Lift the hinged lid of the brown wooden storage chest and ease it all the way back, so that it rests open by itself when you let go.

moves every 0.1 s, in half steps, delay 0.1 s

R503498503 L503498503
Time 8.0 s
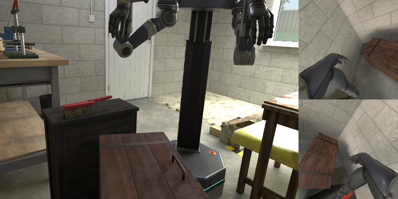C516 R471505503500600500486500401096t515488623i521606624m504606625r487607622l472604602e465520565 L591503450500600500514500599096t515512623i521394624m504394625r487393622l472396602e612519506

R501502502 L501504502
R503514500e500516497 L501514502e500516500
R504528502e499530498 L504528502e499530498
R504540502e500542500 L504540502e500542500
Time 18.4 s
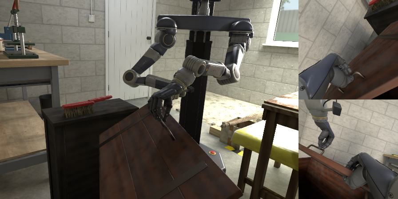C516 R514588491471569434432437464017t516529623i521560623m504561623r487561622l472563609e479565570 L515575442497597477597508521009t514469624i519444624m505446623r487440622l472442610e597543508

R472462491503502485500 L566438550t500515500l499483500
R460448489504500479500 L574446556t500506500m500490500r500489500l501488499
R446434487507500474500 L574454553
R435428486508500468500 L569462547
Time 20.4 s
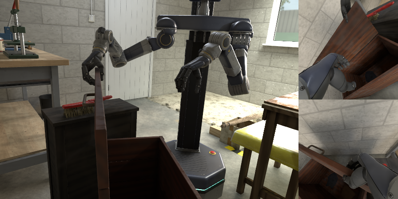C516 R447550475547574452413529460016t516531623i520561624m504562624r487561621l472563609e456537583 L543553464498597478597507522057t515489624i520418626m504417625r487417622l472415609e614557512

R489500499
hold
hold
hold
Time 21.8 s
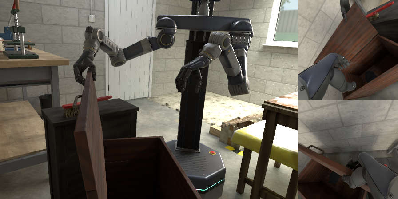C516 R440551474553570453416538461016t517531623i522562624m505563624r488562622l472563609e455535580 L543553464498597478597507522057t515489624i520418626m504417625r487417622l472415609e615557512

R494500499502498496500
R494500499501498494500
R494500499501500494500
R496500498501500494500
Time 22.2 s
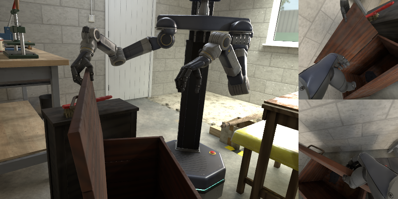C516 R438551474555569453417540461016t517531623i522562624m504563624r488562622l472563609e455535578 L543553464498597478597507522057t515489624i520418626m504417625r487417622l472415609e615557512

R496500498501498494500
R493500498501498494500
R501500502500500500500
R501498502500500500500
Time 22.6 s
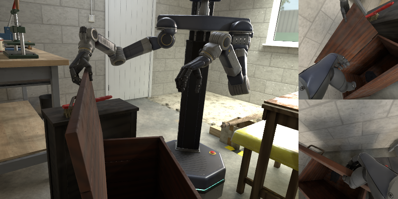C516 R437551473557568454418543461017t516530623i522561624m504562624r488561621l472563609e455534577 L543553464497597478597508522057t515489624i520418626m504417625r487417622l472415609e615557512

hold
hold
hold
hold
R500496500499498496500t501525491i499486495m500494498r500497499
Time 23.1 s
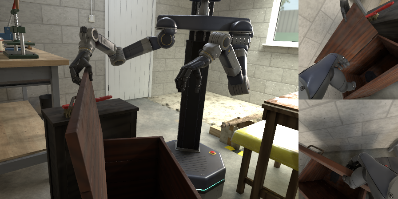C516 R437551473556568454418542462016t516530623i522561624m504562624r488561621l472563609e455534577 L543553464498597478597507522057t515489624i520418626m504417625r487417622l472415609e615557512

R498492501t500512497i499494498m500497499r500499500
R498482501t500499500i500501500m500501500r500501500
R496468501t500499500i500502500m500502500r500502500l500502500
R491442502t501498500i501502500m500503500r500503500l500504500
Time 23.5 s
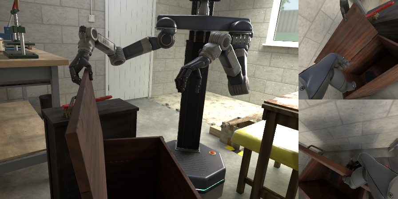C516 R437550473557568454418543461020t515528624i521563624m504563624r488563622l472563609e455534577 L543553463498597478597507522057t515489624i520418626m504417625r487417622l472415609e615557512

R494426505t501497500i500503500m500504500r500504500l500505500
R500418510t500490500i500510501m500510501r500510500l500512500e485452491
R511416520t499483500i500519501m500516501r500517500l500519500e487452503
R526424538t499482501i500520501m500517501r500516500l500518500
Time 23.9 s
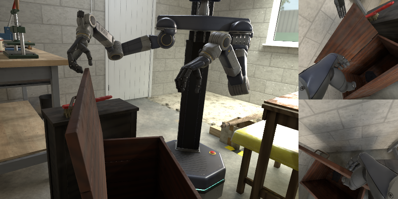C516 R436534475558567454419543461035t516521624i522570625m504571625r488571622l472573610e452526575 L543554464498597478597507522057t515489624i520418626m504417625r487417622l472415609e615557512

R541440554m500513500r500513500l501511500
R548458559t500494500i499506500m500507500r500508500
R547474555l501503499
R537486539l500503499
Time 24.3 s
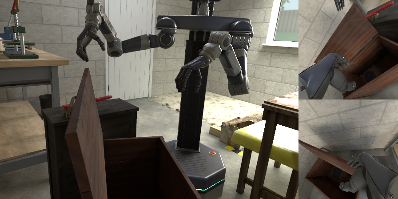C516 R444522486557567454418543461066t515506624i521587626m504587625r488587622l473587610e451522582 L543553464498597478597507522057t515489624i520418626m504417625r487417622l472415609e615557512

R524492527m500501500e501500520
R513496516
hold
hold
